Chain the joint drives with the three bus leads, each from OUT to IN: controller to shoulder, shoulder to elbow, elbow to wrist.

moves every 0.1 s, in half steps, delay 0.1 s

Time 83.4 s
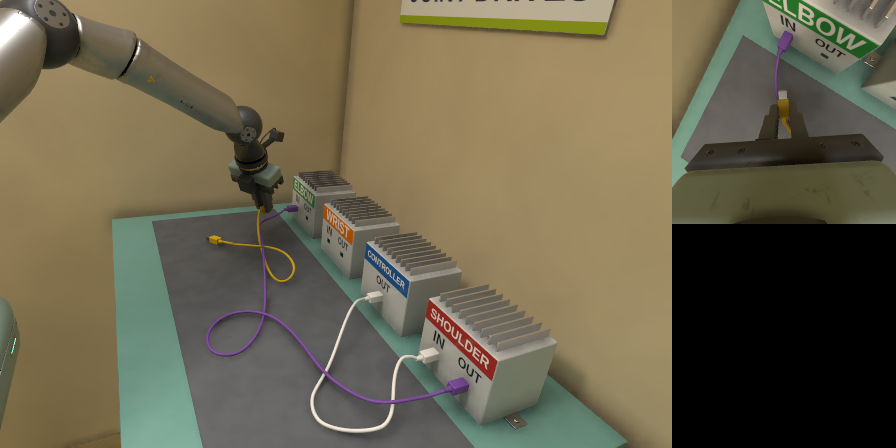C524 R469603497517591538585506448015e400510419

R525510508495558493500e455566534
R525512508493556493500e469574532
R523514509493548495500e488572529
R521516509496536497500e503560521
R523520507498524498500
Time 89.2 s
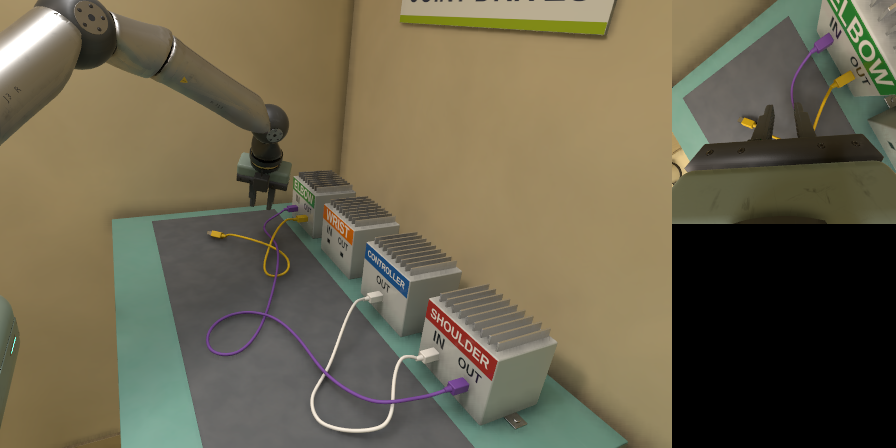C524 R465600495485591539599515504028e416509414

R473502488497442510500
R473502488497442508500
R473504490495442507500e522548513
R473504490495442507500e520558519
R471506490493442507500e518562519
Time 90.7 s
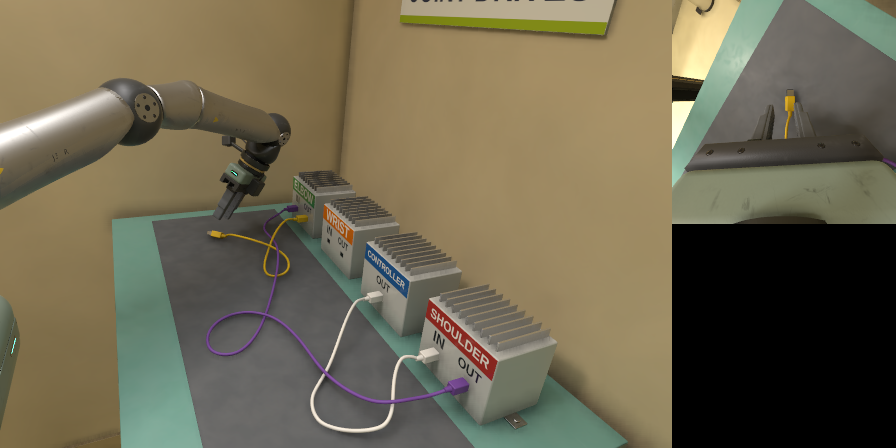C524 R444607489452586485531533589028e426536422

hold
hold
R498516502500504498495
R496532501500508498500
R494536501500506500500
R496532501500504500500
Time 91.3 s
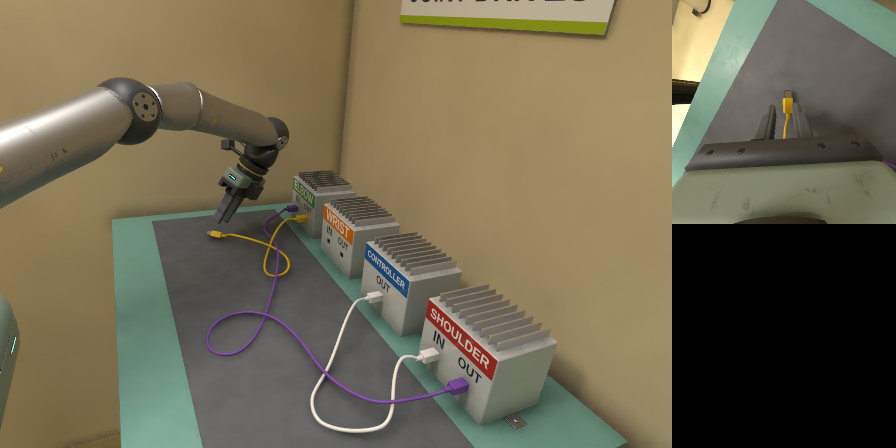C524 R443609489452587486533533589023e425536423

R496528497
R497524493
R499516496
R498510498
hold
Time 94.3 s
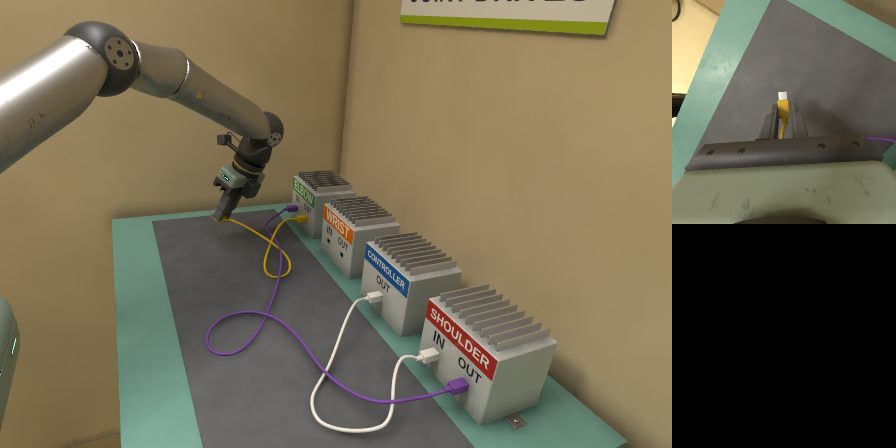C524 R446605486457590505548518586015e420518417

R541488484502554498500e493456479
R538498485503556496500e491460479
R538500485503558496500e489462478
R536500485503558496500e485464480
R536500485503556496500e482468481
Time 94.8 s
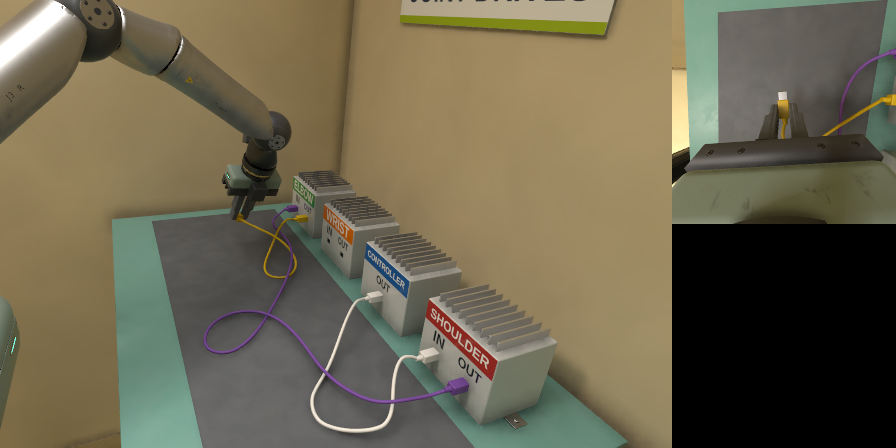C524 R456603482467591526582515555015e419505411

R536500485503558496500e480472485
R536500487501558496500
R536498487501558494500
R538500485501558494500
R536500485501558496500
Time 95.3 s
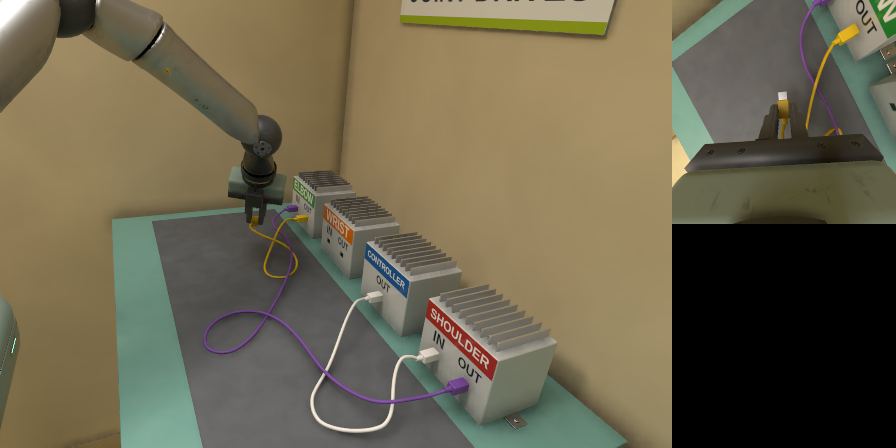C524 R467602477492591541599510497015e414498407

R536502485499558496500e464498509
R536500487499556496500e457506516
R536500487499556496500e457512518
R538500487497558495500e456520524
R536502487497558495500e453528530
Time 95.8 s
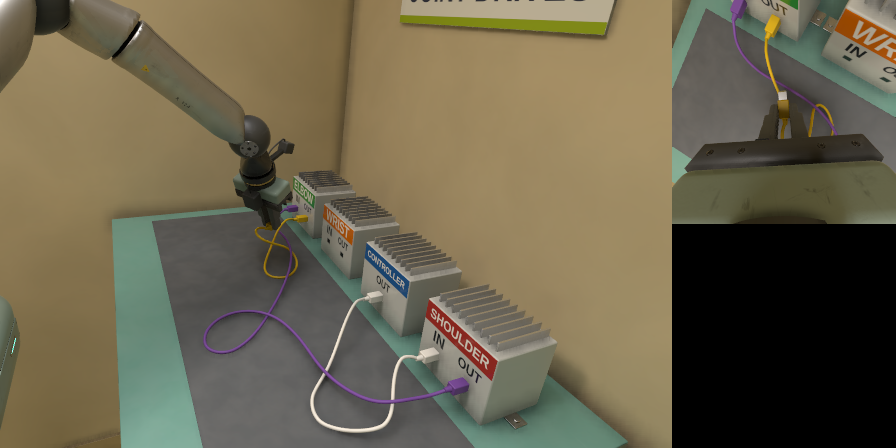C524 R477603473517591538584507445015e404498410

R540504488497558495500
R546508488497556495500
R545514494496546497500
R543522498498534498500
R540526502500520498500
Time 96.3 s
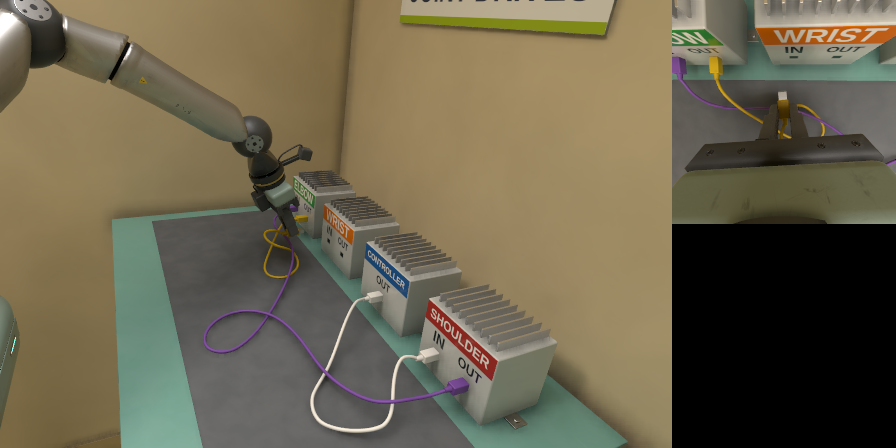C524 R487604470534591523551503414015e395510420

R536528505500510500500
R525524506500504500500
R516518504
R508508503
hold
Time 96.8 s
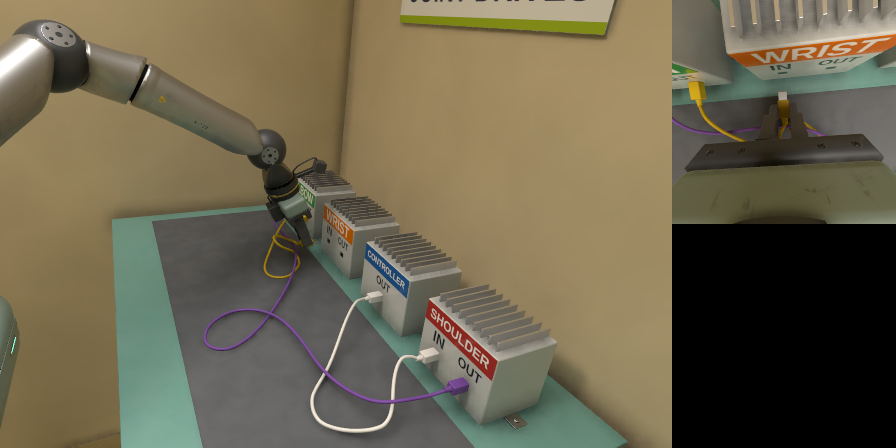C524 R495611471536591519541502409015e400519423

hold
hold
R506500501498500500500
R514500502498500502500
R518500505498500502500
R519500507e511518506
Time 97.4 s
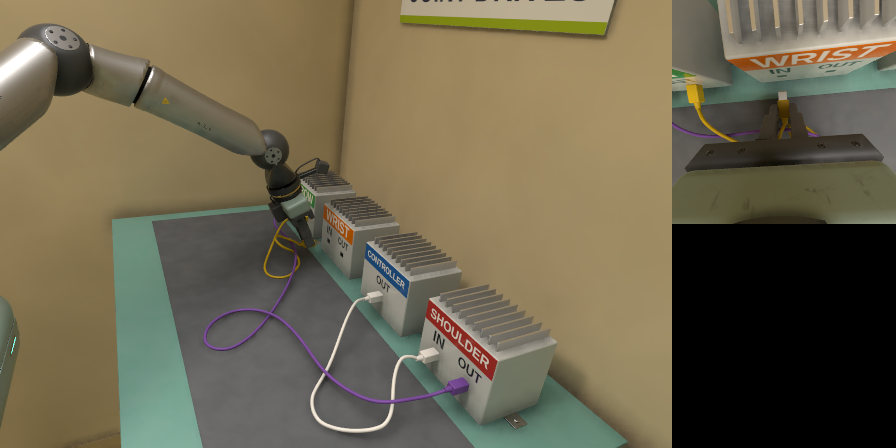C524 R497611472536592518541501409015e402520424

R515500508
R515502508
R511500506
R509500505
R511500506
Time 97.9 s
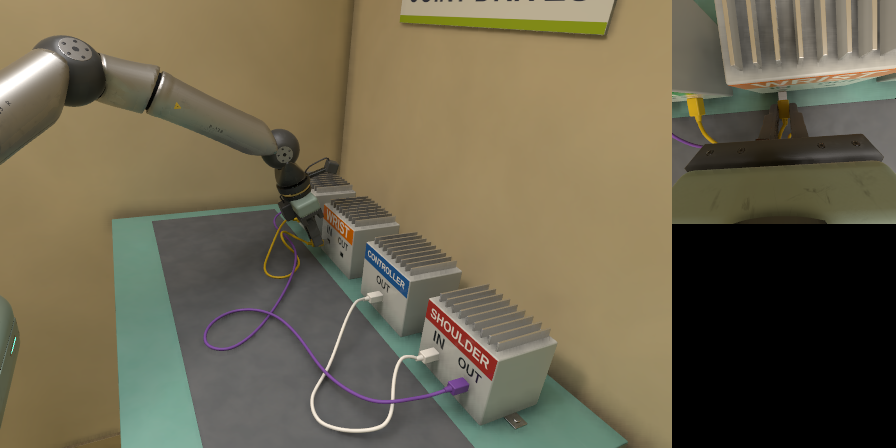C524 R501611473536592517541501409015e405524425

R513502506
R515502506
R517502508
R517502508
R519502509
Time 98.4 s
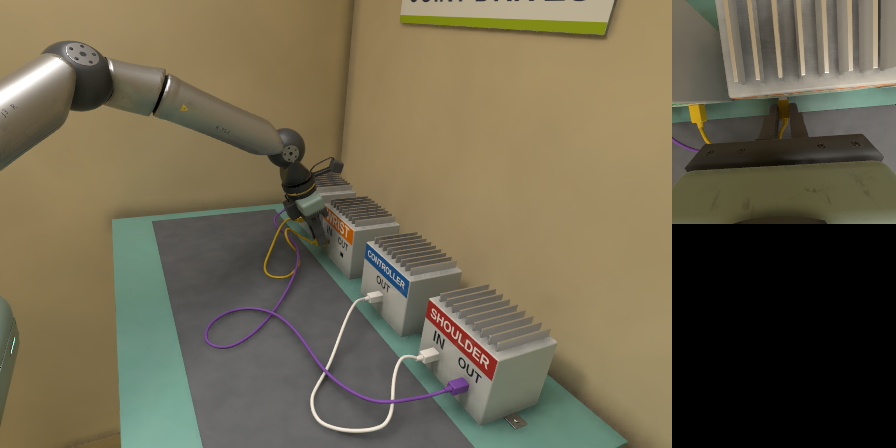C524 R503611474535592517541501409015e408525425

R515502508
hold
R508502503
R502502500
R498502500
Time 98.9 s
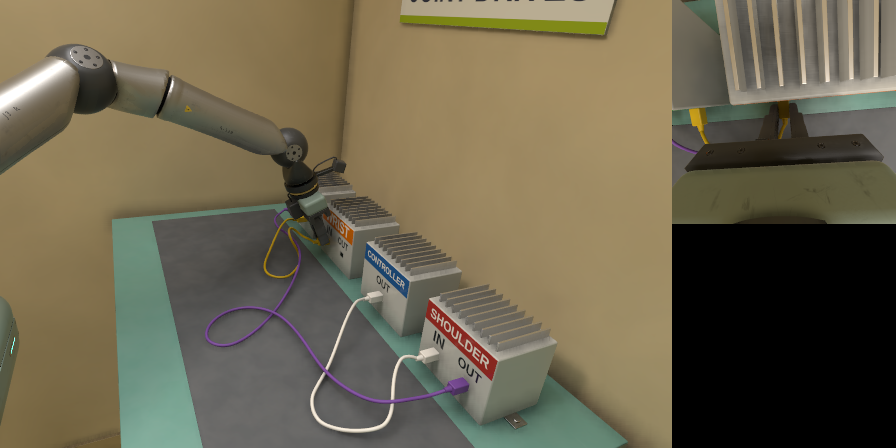C524 R504611475535592517541501409015e409526425

R496500497
R496500497
hold
hold
R500500500500500500500
hold
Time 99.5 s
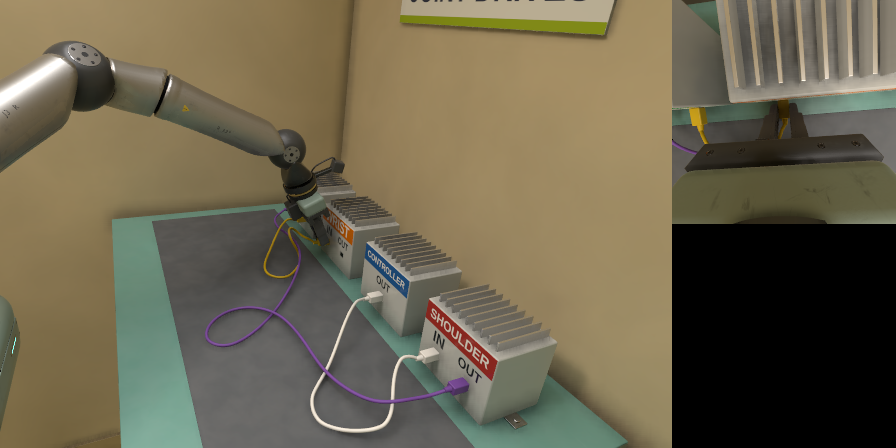C524 R504611475536592518541501409015e408525425

hold
hold
R500500500500500500513
hold
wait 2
R496492497
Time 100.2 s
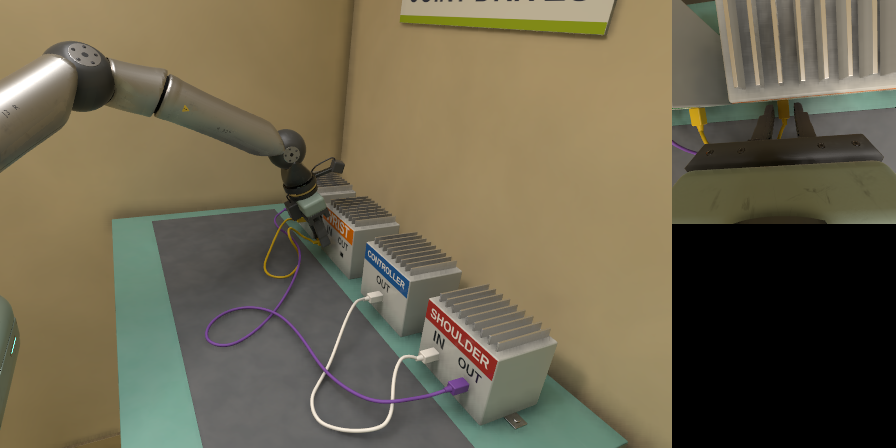C524 R504611475536592518541501409028e408525425

R487476494
R473456488
R460436480498500502500
R449420475498500502532
R440412469496500501500e437436473
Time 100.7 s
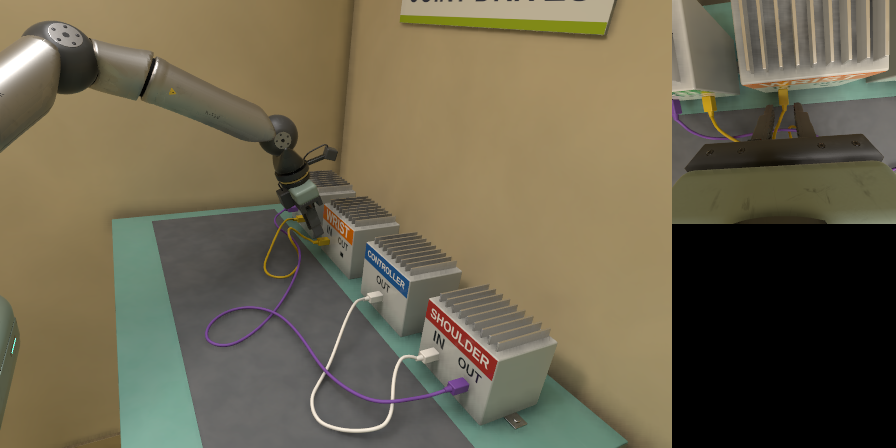C524 R499602472536592518541501409028e402517422

R438416469495500503500e435444471
R445430474
R457448478
R468464485
R479478491
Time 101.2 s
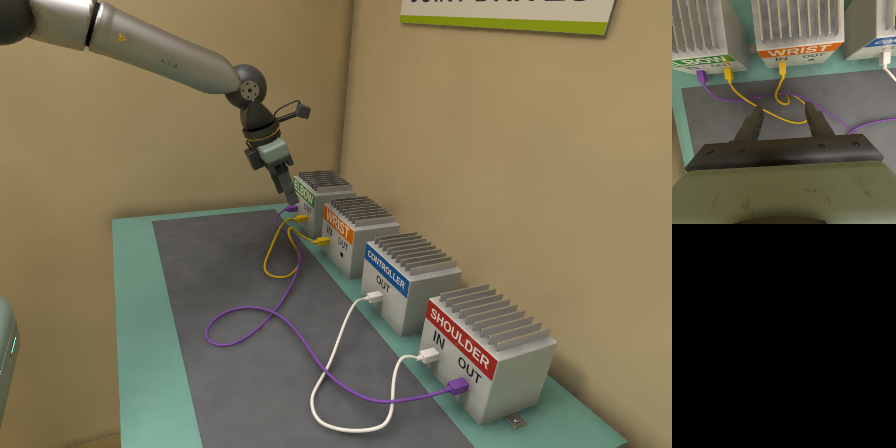C524 R485583466534592516542500409060e387502414

R490490497
R498498498
hold
hold
hold
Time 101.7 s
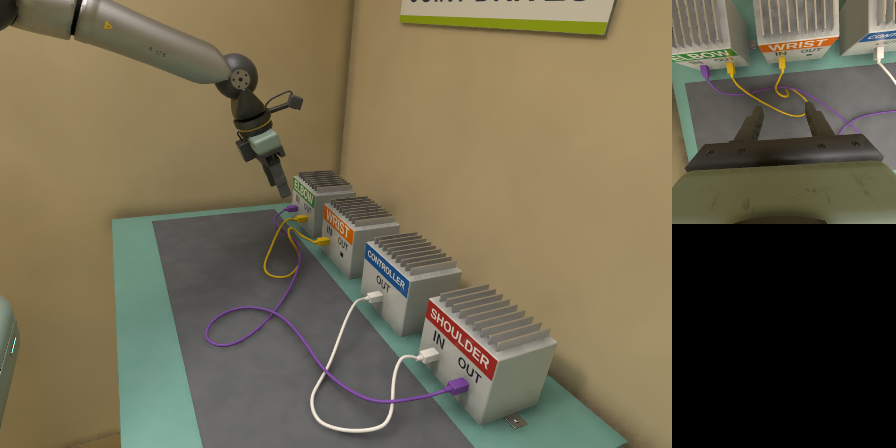C524 R481578464534593516541500409060e384499413

hold
hold
hold
hold
hold
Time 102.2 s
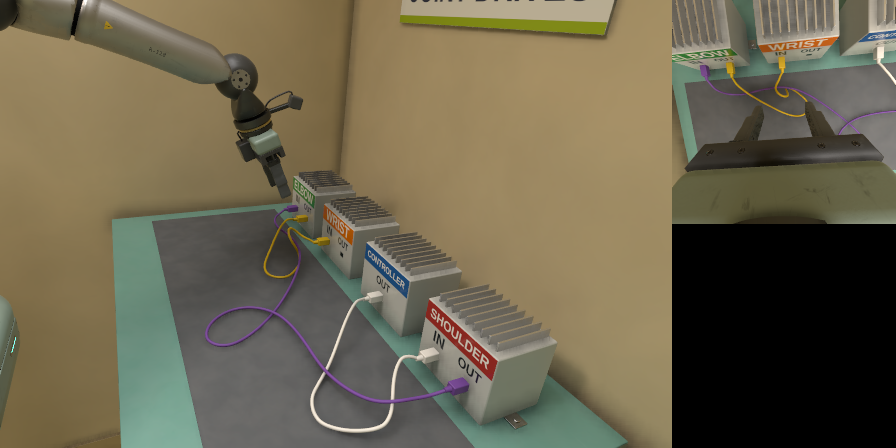C524 R481578464534593516541500409060e384500413

done
